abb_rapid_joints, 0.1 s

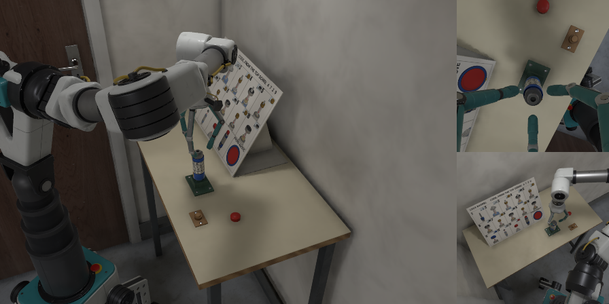R joints 46 122 -42 129 -69 79 60, 266 -417 142, 0 0 -100, -72 69 0, 47, tips 0 -30 199, 26 15 200, -26 15 199. Torso joints 301. Base. Camera -523 -985 875, 68 40 -61, 51 -86 0
MoveAbsJ [46.0,121.8,-41.8,129.1,-69.4,79.2,59.5], vmax, fine, tool0;
g_MoveTo 46.6;
Set_thumb [0.0,-29.6,199.5];
Set_index [25.8,15.0,199.7];
Set_middle [-25.6,14.9,199.5];
Set_torso [301.1];
Set_base [0.0,0.0,0.0];

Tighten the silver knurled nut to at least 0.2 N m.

MoveAbsJ [45.8,121.3,-42.9,130.0,-70.4,77.6,61.1], vmax, fine, tool0;
g_MoveTo 46.8;
Set_thumb [0.0,-29.7,199.5];
Set_index [25.9,15.1,199.6];
Set_middle [-25.4,14.6,199.4];
Set_base [0.2,0.1,0.0];
